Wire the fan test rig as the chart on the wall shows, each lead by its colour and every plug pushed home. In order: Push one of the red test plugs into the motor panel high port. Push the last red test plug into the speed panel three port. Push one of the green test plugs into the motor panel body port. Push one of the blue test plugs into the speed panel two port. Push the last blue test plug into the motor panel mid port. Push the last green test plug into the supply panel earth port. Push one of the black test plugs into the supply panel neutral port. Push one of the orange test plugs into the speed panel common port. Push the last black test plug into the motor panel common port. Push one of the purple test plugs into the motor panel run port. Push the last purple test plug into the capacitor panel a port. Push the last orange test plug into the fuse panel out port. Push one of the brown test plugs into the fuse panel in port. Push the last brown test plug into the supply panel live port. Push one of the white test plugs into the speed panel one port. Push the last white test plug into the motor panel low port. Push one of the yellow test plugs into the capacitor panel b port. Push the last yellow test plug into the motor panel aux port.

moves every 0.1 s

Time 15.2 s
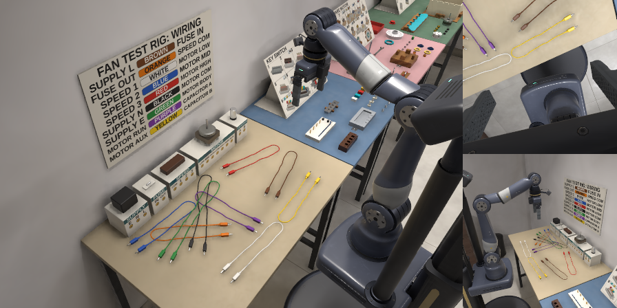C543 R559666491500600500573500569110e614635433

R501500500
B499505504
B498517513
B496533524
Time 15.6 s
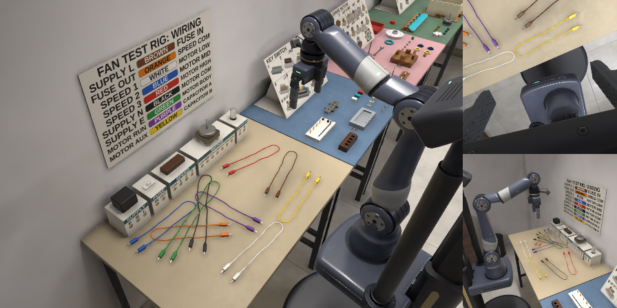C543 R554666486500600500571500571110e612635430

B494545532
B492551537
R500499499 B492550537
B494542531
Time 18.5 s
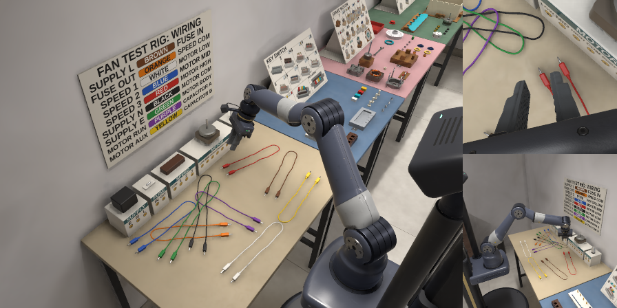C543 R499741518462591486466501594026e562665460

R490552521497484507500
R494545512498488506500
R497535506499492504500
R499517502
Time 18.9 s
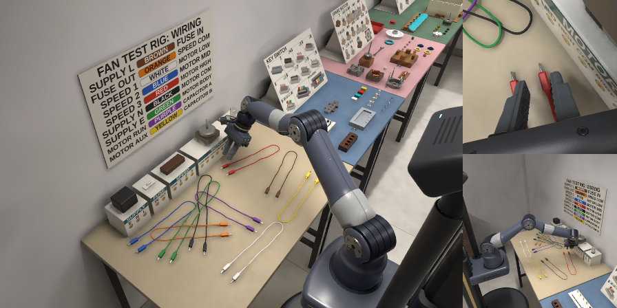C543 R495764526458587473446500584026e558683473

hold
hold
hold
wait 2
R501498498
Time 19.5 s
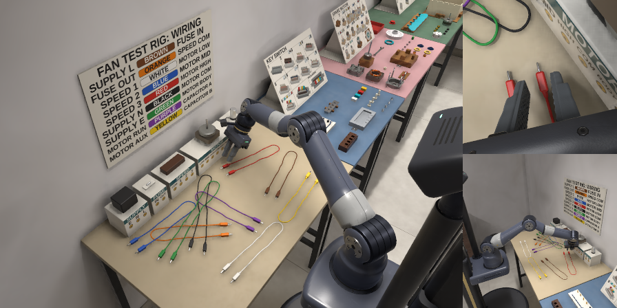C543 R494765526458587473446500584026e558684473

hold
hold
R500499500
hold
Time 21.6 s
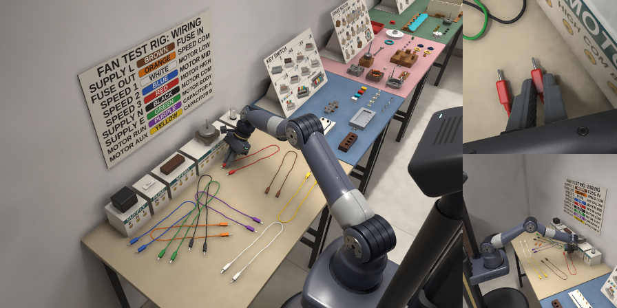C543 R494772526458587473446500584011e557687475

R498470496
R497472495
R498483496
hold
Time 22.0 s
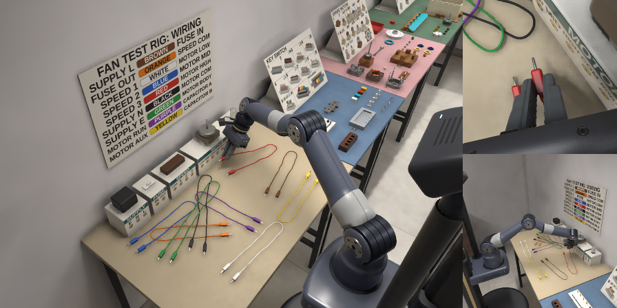C543 R493763524458587473446500584011e557682472

hold
hold
R500498499500510500500
R499498499500522500500
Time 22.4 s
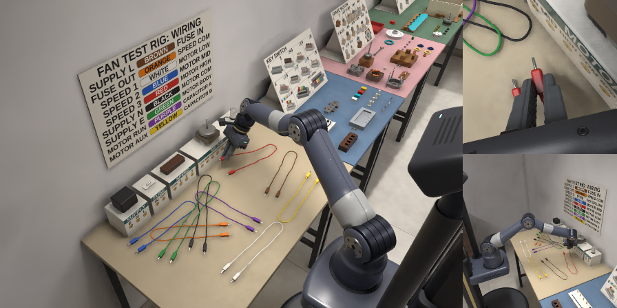C543 R493763524455587477455500589011e558680471

R499498500500533500500
R499499501500542500500
R499499501501547500500
R500499501501547500500
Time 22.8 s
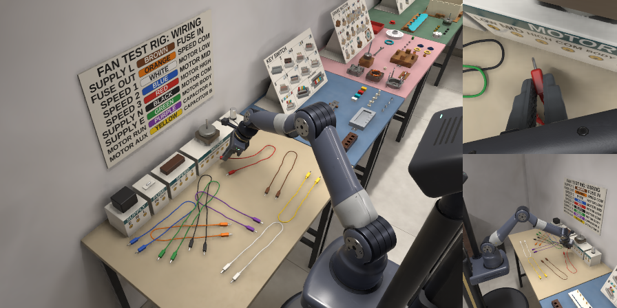C543 R492763525451587508516500599011e560668462

R500499501500544500500
R500499501500538500500
R496502497501526500500
R491508492500513500500
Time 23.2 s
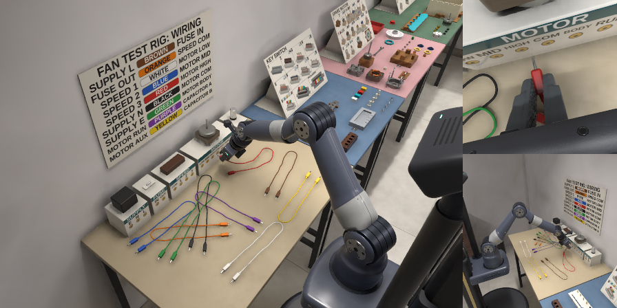C543 R491764524460586530560500580011e557662454

R491508492
R496503496500501500500
hold
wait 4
R502500500
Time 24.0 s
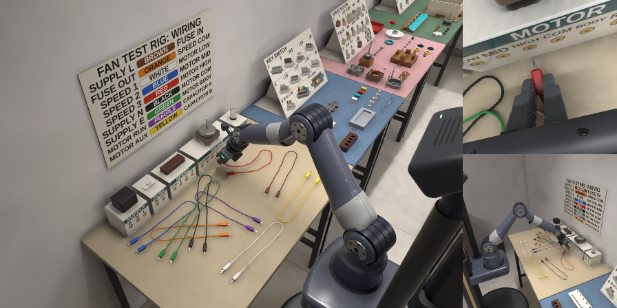C543 R489766522460587531561500579011e555663453

hold
hold
R500499500
R497498501
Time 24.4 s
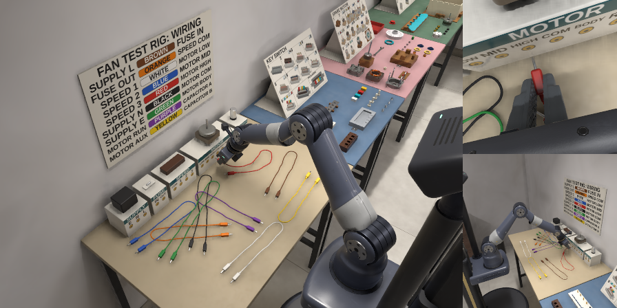C543 R489766523461587531561500579011e555663453

R494498503
R493498504
R494499505
R494498505
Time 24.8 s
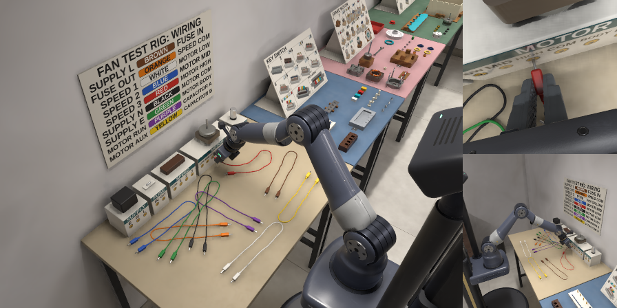C543 R486766525461587530561500579011e553665454

R494498505
R493499506
R492498506
R493499506
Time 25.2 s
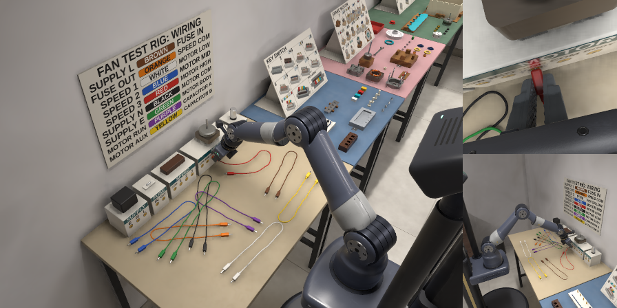C543 R484766526462587530561500579011e552667455

R495499504
R498499502
R501499500
hold
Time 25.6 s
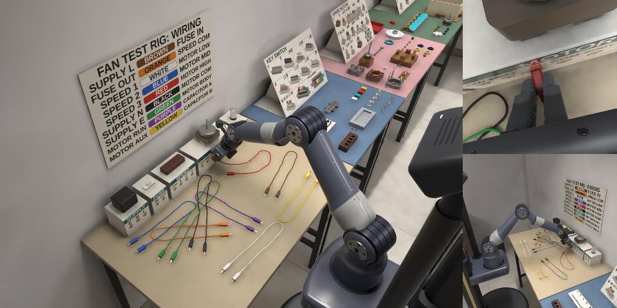C543 R484766526461587531561500579011e552667455

hold
R501499499500500501514
R501499500500500501513
R501499500
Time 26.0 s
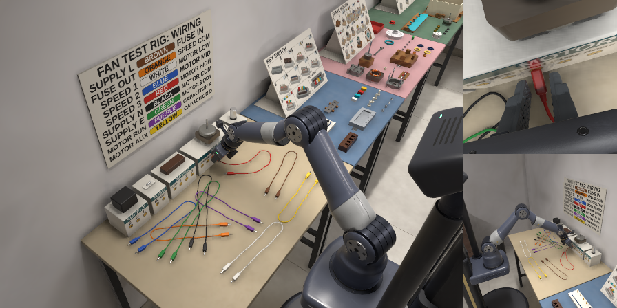C543 R484766526460586531561500579024e552667455

hold
R502497499
R505487497
R510477493500498499500
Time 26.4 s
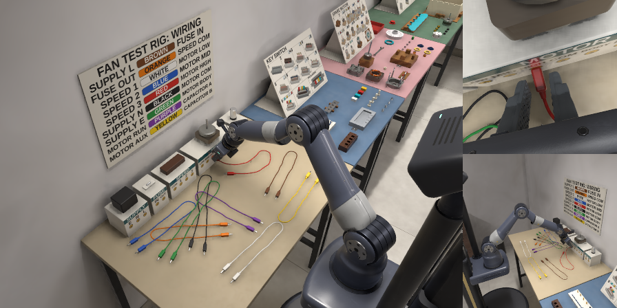C543 R485762525460586531561500579024e553665455

R519476486499485497500
R527483479497470495500
R530498477497462493500
R528513479498460492500
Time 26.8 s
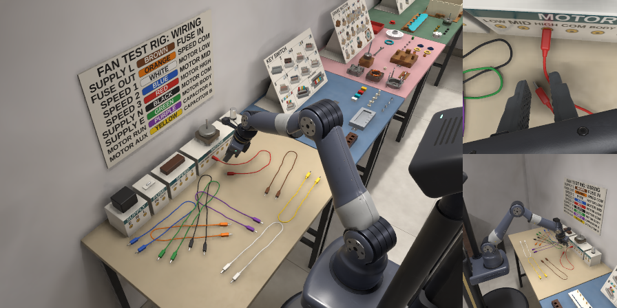C543 R496758517459591510521499598024e561659453

R519521486498468494500
R510522493499480496500
R504515497500490498500
hold
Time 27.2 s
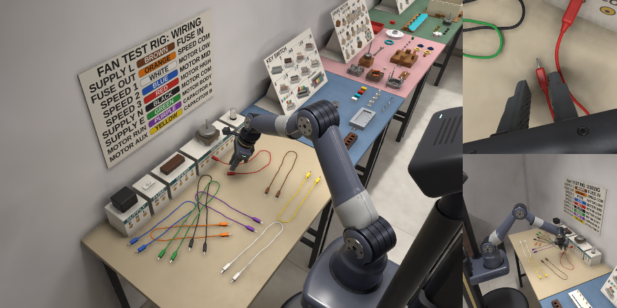C543 R500766514462593498494500600024e561663458

hold
hold
R501510499500501500500
R501520498
R502523498
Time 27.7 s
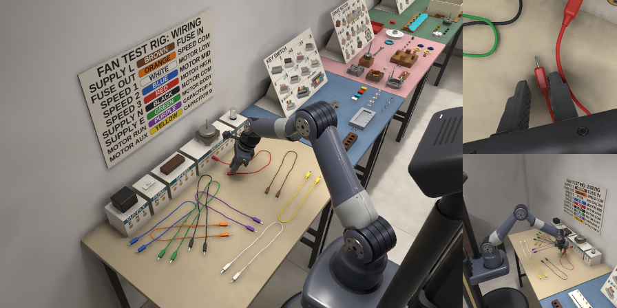C543 R500771514462593498495500600024e560665459

R502518499500501500500
R501510499
hold
hold
hold
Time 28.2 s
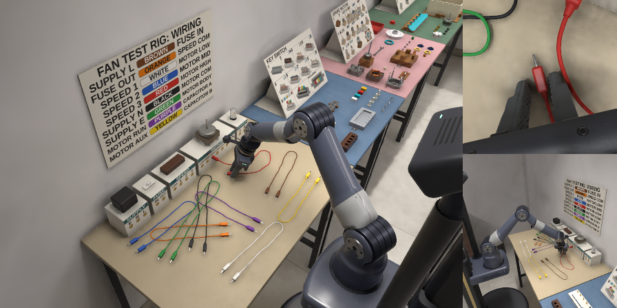C543 R500775514463593499496500600024e558667461

R501499500500500500476
hold
hold
hold
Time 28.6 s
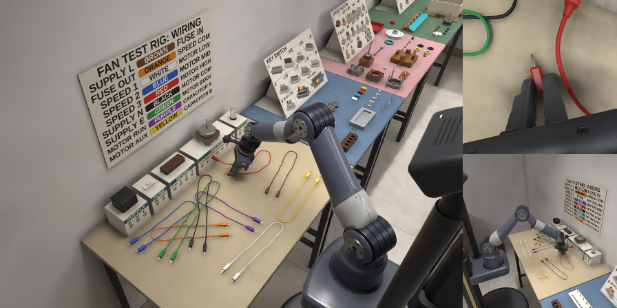C543 R500775514463593499496500600011e558667461

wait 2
R500492498
R499480497
R498471496
R497470494
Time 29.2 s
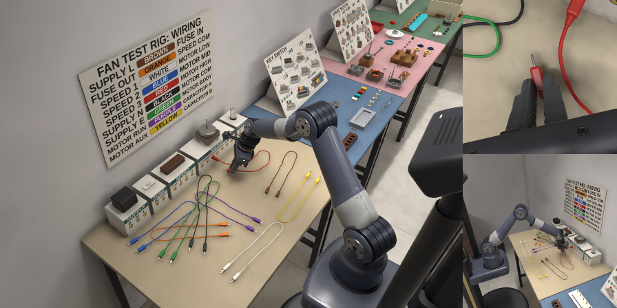C543 R500770513463593499496500600011e560664458

R497477494
R499490496
hold
hold
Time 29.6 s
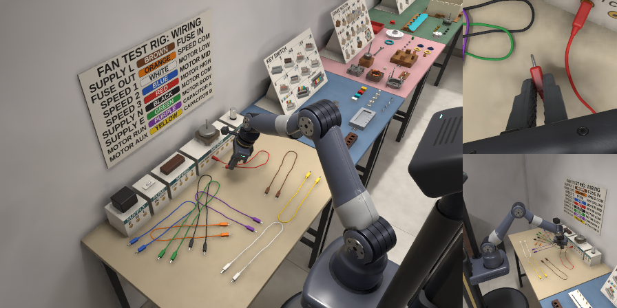C543 R499763511463593499496500600011e561661455

hold
R491493492500508500500
R480486482500517500500
R470483471500525500500
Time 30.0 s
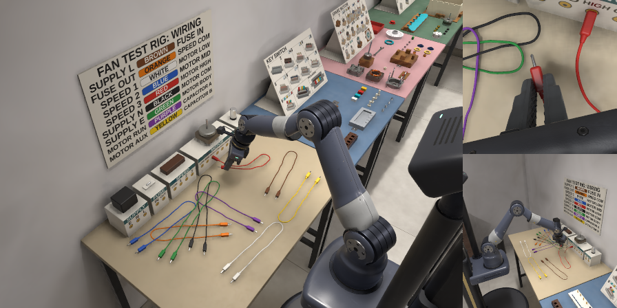C543 R493759507463593505513500599011e559658451

R462485465500531500500
R457498469500533500500
R457513481500533500500
R466521495499523500500
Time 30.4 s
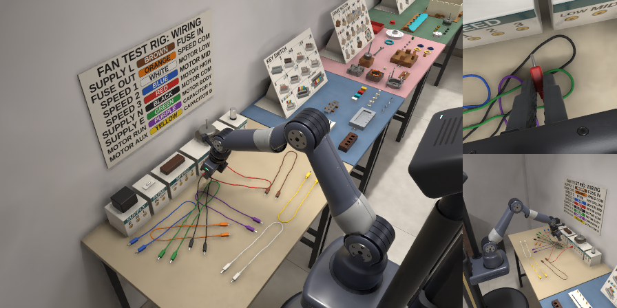C543 R474761496470593521556500583011e550658441

R476520505500511501500
R489512507500504501500
R497503503
hold
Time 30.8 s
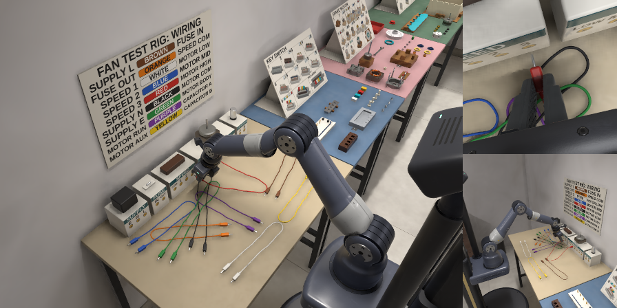C543 R470765498471593523561500579011e544664443

hold
R499500502
R498500503
R497500503
R495499504
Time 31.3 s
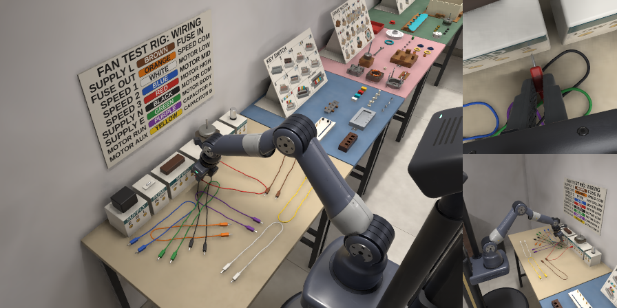C543 R469766499471593523561500579011e543665443

R494499504
R494499505
R492499506
R492499506
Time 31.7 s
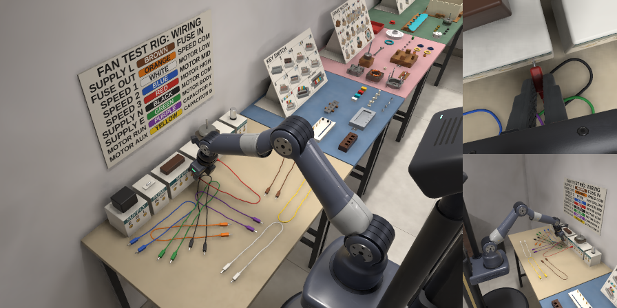C543 R466766500471593522561500579011e541667444

R493500505
R496500503
R500500500
R502500499
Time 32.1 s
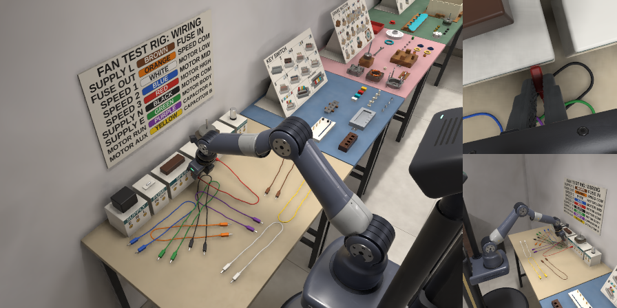C543 R465766501471593522561500579011e541668445

R503500498
hold
hold
R503499498499500500515
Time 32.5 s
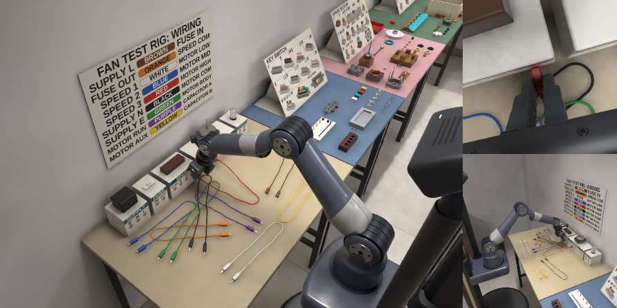C543 R465766501470593523561500579011e541667444

hold
R502499500500500500500
R501500500
R501497499
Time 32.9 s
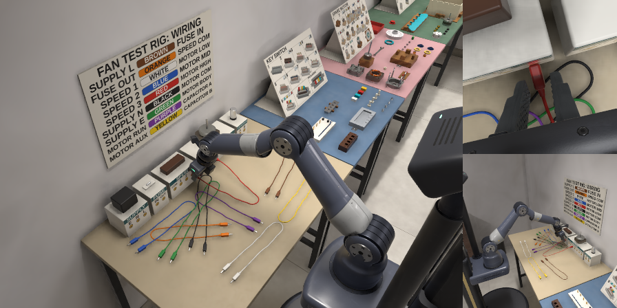C543 R466766501470593523561500579026e541667444

R503486493500499500500
R503475483500496500500
R496474463500482499500
R488480443499467498500
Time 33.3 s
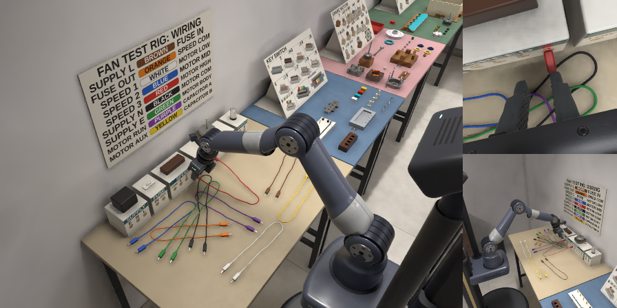C543 R466758493469593519552500586026e544661439

R480489433499459498500
R475497431500455499500
R475502431500455499500
R475502429499455498500
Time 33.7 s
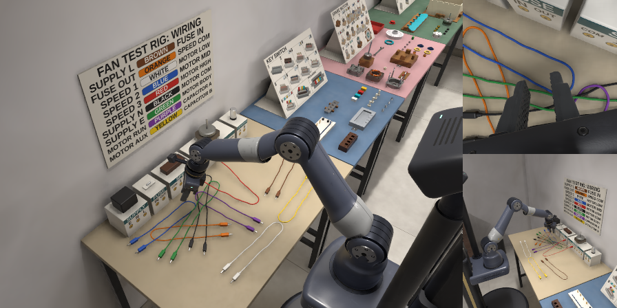C543 R456756463466594497490499599026e542659431

R478502432500455498500
R480504434500455499500
R480509435500456499500
R480514442500460499500
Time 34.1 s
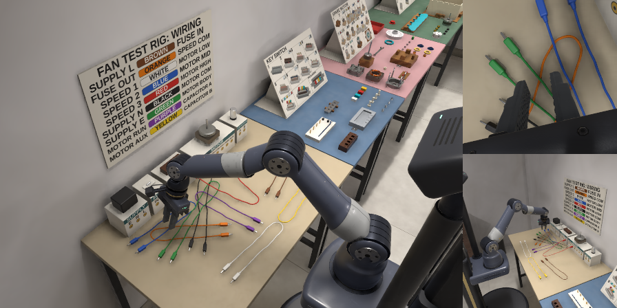C543 R446758434477595478430500572026e532666424

R486520459500470500500
R493522477500481500500
R499514491500491500500
R501505498
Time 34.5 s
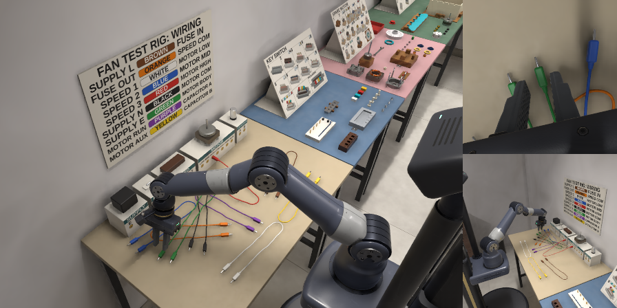C543 R441766422486595473411501546026e524674420

hold
hold
hold
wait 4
R502509500500499500500
